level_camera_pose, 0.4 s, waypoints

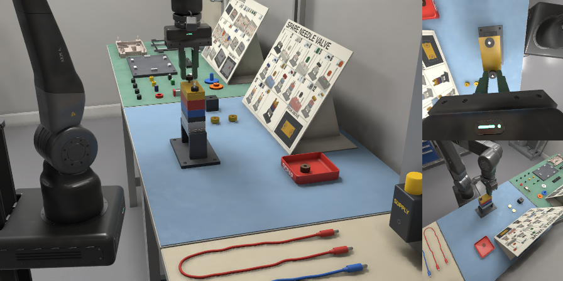R -61 392 1281, 0 100 0, -97 0 -24, 18. Base. Camera 598, -1 41 91, 100 1 0
R485598570500600500403500476018 B500500500

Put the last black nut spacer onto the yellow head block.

R485598570500600500403500476015
